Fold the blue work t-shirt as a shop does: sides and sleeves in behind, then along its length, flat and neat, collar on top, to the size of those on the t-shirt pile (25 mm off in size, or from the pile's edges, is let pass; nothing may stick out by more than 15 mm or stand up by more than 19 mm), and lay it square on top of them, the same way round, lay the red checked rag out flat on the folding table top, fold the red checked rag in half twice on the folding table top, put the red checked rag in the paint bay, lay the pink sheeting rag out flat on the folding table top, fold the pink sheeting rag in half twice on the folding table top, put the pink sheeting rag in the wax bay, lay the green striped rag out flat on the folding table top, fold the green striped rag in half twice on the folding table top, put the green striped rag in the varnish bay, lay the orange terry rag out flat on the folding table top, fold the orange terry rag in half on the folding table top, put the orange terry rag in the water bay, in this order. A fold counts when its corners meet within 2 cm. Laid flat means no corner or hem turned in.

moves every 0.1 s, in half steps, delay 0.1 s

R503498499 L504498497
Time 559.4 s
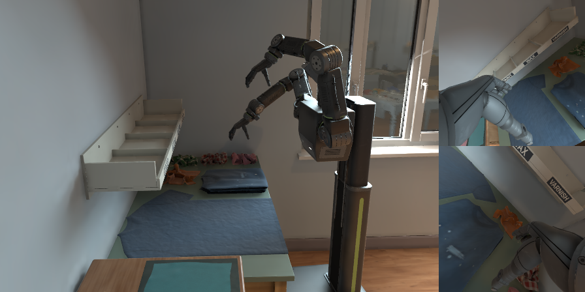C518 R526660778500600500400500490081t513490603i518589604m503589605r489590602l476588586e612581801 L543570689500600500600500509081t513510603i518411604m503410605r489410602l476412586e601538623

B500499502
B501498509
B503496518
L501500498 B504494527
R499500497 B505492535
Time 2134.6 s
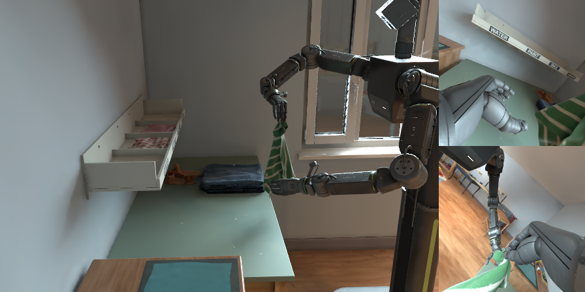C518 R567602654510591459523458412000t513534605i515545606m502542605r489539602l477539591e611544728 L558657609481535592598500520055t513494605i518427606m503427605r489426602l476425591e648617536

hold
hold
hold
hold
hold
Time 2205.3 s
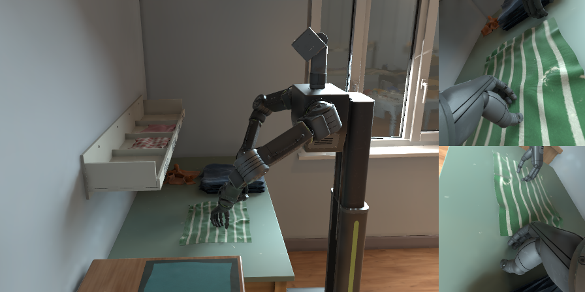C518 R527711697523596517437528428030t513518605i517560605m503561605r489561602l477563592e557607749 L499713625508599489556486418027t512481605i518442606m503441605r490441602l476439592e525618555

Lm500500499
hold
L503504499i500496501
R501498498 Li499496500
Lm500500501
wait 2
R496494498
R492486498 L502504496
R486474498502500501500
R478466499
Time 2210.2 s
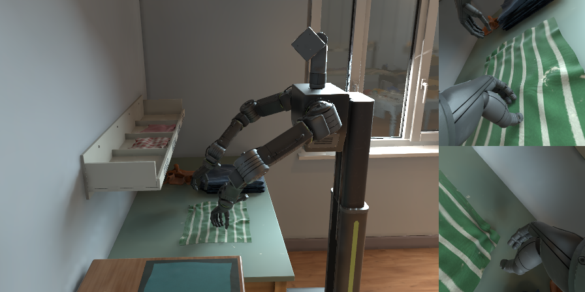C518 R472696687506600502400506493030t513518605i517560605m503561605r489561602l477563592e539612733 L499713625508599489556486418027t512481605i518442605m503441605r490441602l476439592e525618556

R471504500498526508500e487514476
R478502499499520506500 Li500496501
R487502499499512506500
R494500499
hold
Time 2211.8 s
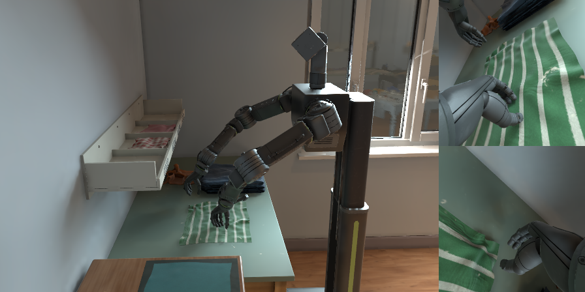C518 R465701680518598503403517517030t513518605i517560605m503561605r489561602l477563592e531616718 L500713625508599489556486418027t512481605i518442606m503441605r490441602l476439592e525618556

R500530485502504490500
R500534491
R501536494 Li500496500
R501534498
R501528498500500500500
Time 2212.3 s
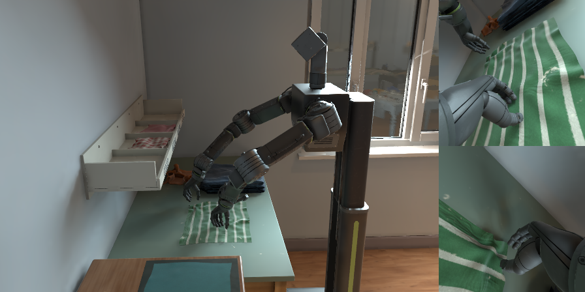C518 R465708678522597503404521518030t513518605i517560605m503561605r489561602l477563592e529620711 L500713625508599489556486418027t512481605i518441605m503441605r490441602l476439592e525618556

R502522501
R502514501
hold
hold
Lm500501501
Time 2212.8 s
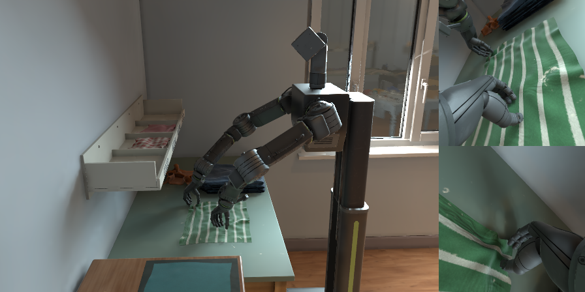C518 R465711679522597503404522518030t513518605i517560605m503561605r489561602l477563592e530622709 L500713625508599489556486418027t512481605i518441605m503441605r490441602l476439592e525618556

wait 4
R503500499 Li500497501m500499500
hold
R501502498
hold
R501502498 Lm499499500
R503502499
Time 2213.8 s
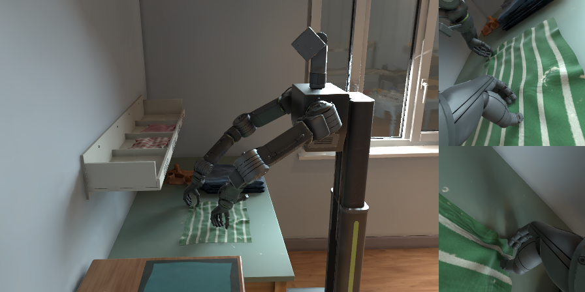C518 R465712678522597503404521519030t513518605i517560605m503561605r489561602l477563592e530622709 L500713625508599489556486418027t512481605i518441605m503442605r490441602l476439592e525618556

hold
R502502501 Lm500499500
Li501497501
hold
Ri501501500
Lm501500500
hold
R503500499
Li500496501
R502500501i500502500
R501500503
R499500506
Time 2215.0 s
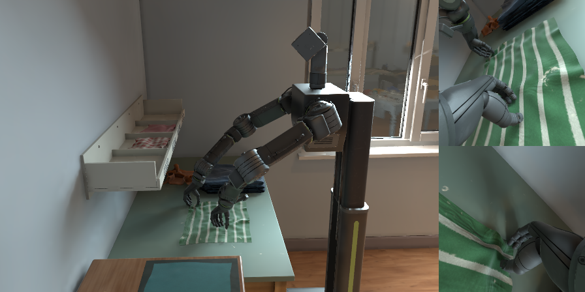C518 R465712679522597503404521519030t513518605i518560605m503561605r489561602l477563592e530623709 L499713625508599489556486418027t512481605i518441606m504441605r490441602l476439592e525618556

R498500510 L503504499i500497501
R496500514i500502501
R497500516
R496502518
R496502518 Li500496500
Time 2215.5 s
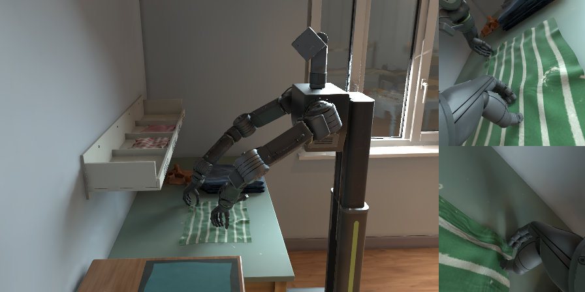C518 R463712682522597503404521518029t513518605i518560605m503561605r489561602l477563592e530623709 L500712625508599489556486418027t512481605i518442606m504441605r490441602l476439592e525618556

R496500518
R496500518
R496500518
R497500516i499504500
R497500512
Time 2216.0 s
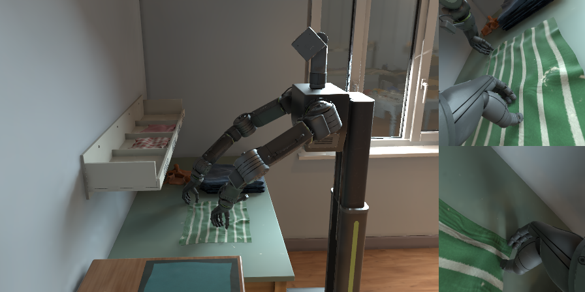C518 R462712685522597503404521518030t513518605i517560605m503561605r489561602l477563592e530623710 L500713625508599489556486418027t512481605i517441605m504441605r490441602l476439592e525618556

hold
R501500503 Li500497501
hold
hold
Ri501502501
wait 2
R500494500 L502496496
R500484500 L502486496
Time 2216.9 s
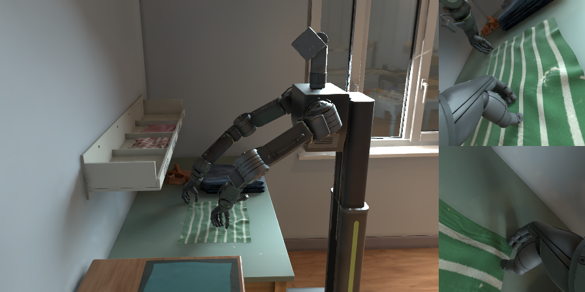C518 R462712686522597503404521519030t513518605i518561606m503561605r489561602l477563592e530622711 L500712625508599489556486418027t512481605i517441606m504441605r490441602l476439592e525618556

R503468499499498502500 L502470496500498500500
R507454499498496504500i500499500 L504456495501496503500i500500499
R515450500498488510500 L508452488505494504500i500502499
R520450500497482516500i500498499 L508452482508490506500i500503499
R526458501495476520500 L507460477510488507500i500502500
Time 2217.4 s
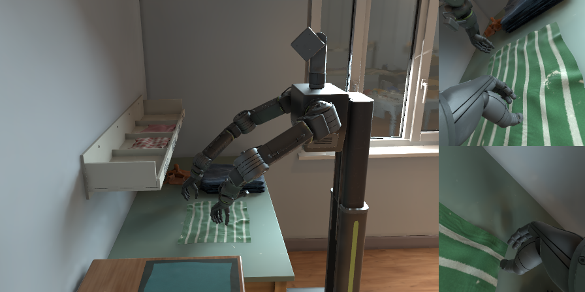C518 R463704686517598503402517513030t513518605i518561606m503561605r489561602l477563592e532618719 L500705624507599491559489420027t512481605i517440605m504441605r490441602l476439592e526615549

R529464500493474519500 L506466474509486509500
R531470499493472519500 L505472471509486509500
R534472498494470517500 L505472471509486509500
R538472498495468515500 L506472468508486506500
R541470497495468511500 L507468466506486505500
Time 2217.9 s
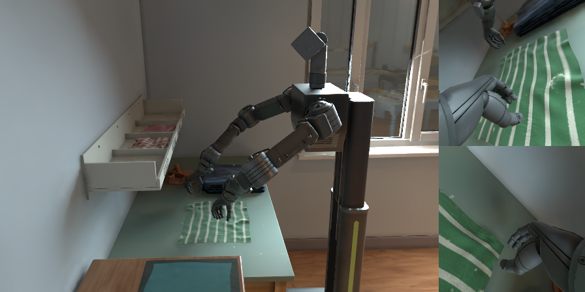C518 R468698686505600502400505495030t513518605i518561605m503561605r489561602l477563592e539615731 L501699619502600497566497425027t512481605i517442605m504441605r490441602l476439592e533616539

R547466498497466507500e527468546 L504464462503486504500
R554462499496466503500 L505462460501484503500
R561460502498466499500 L505460456502484501500e519474460
R566460504498466499500 L506460454500486500500
R573462503500468500500 L507462452500488500500
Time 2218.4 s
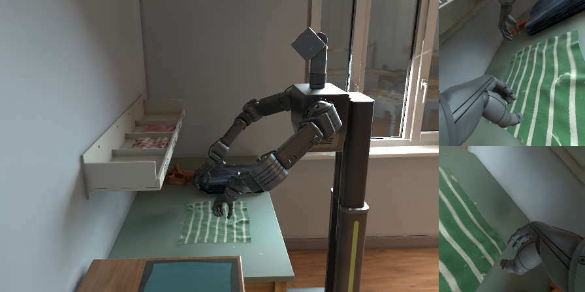C518 R479690686500600500405500469030t513518605i518561605m503561605r489561602l477563592e546608741 L501691610500600499575500434027t512481605i517442605m504441605r490441602l476439592e538612530

R576462502500470500500 L508462455500488500500
R579466501501470498500 L508466455500488500500
R579470501499472497500 L507468457500488500500
R572476501499474497500 L506474459500490500500
R563480503499478497500 L507478466500492500500
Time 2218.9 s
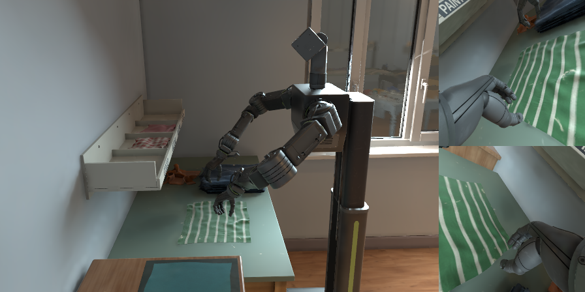C518 R493684687500600500413500452030t513518605i518561605m503561605r489561602l477563592e555602749 L503684601500600499580500440027t512481605i517442605m504441605r490441602l476439592e544607522

R549484503501484498500 L506484472
R539488503500488500500 L505488480500496500500
hold
R512496499 L503496495
hold
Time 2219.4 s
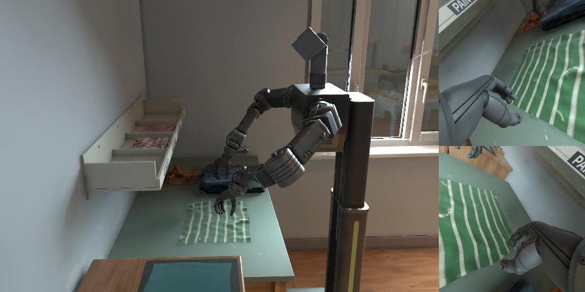C518 R502681687500600500418500443030t513518605i518561605m503561605r489561602l477563592e560600752 L503682597500600499582500442027t512481605i517442605m504441605r490441602l476439592e546605519

hold
hold
R507506499t500502499r500499500l500499500 L507504499i500499500r500499500l501499500
R515512496500498500500t500508499i500497500m500499500 L513512500500502500500
R525524494t500502500i499500500m500500501 L522522501
R532534493500496500500t500507499i500497500m500498500 L528532502500504500500
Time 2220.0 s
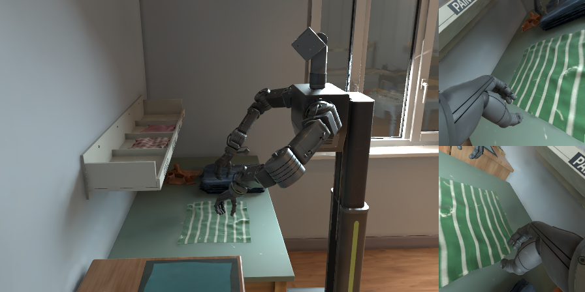C518 R503682687500600500418500442025t513522604i518559605m503560605r489560602l477562592e560601752 L504683597500600499582500442027t512481605i517441605m504441605r490440602l477439592e547606519

R540544490500496500500t500496500i500501500m500499500 L535542505500504500500
R547552489500494500500t500496501 L542550509500506500500
R552556489500494500500t500495501i500501500 L547556509500506500500
R554558488500494500500e507530494 L549558509500506500500e508534511
R554558488500494500500 L548558507500506500500
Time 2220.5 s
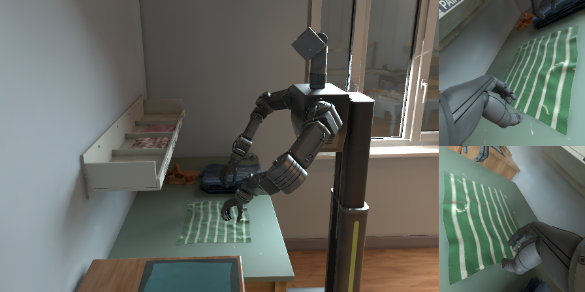C518 R511692685500600500420500440028t513519605i518560605m503559605r489560602l477562592e563607752 L512692598500600499579500439027t512481605i517441605m504441605r490440602l477439592e549613520

R552556487500494500500 L548556507500506500500
R547550489501494498500 L543552507500506500500
R542544491 L539546507500506500500
R535534492500496500500 L531536505
R527526495 L522526501
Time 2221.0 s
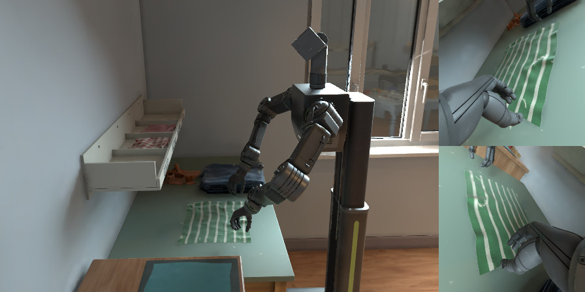C518 R522704683501600501423501437028t513519605i518560605m503559605r489560602l477562592e565613750 L521704600500600499577499436027t512481605i517441605m504441605r490440602l477439592e552620522

L513514501
R509506500
R504502500 L504502500
hold
hold
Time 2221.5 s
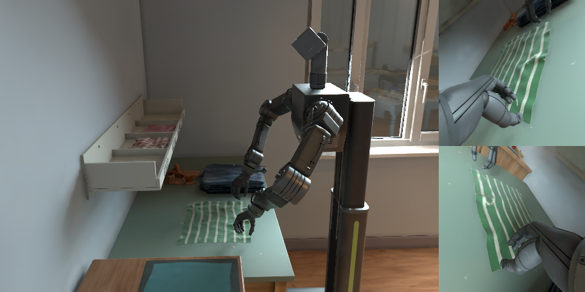C518 R523706683500600500423501436028t513519605i518560605m503559605r489560602l477562592e566614750 L522706600500600499576499436027t512481605i517441605m504441605r490440602l477439592e553621523

hold
R498500499
R497502501500498500500 L503502499
R496508503 L504506500502502501500
R496514503 L504510500
R499522502 L504516500
R500526500 L504522497
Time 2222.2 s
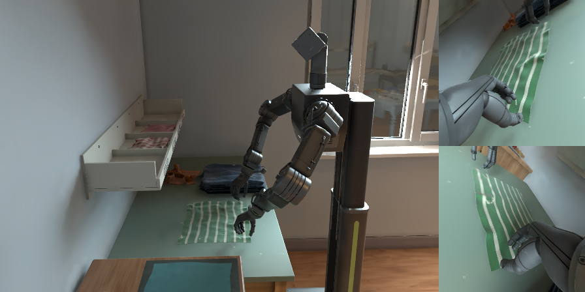C518 R522708683500600500424501435028t513519605i518560605m503559605r489560602l477562592e565615749 L523707600500600500576500435027t512481605i517441605m504441605r490440602l477439592e553622523

R503526499 L504526497
R503524499 L501524498
R502518501 L500518500
R502512501 L500514500
hold
